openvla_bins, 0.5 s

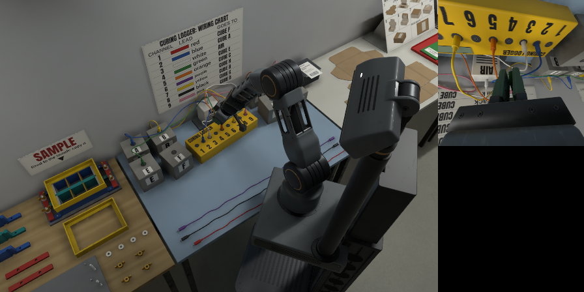R -4 -116 1470, -39 35 85, -51 69 -51, 10. Base. Camera 1242, -4 -62 -78

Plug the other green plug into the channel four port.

130 150 156 128 128 128 0 128 128 128
